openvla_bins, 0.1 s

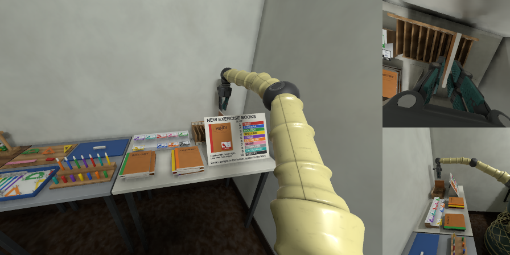R 235 -152 1018, -2 88 47, 99 -5 13, 17. Base. Head -29 28. Camera 606, 0 -88 -47

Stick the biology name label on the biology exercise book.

107 129 125 125 135 149 75 128 128 128 128 128
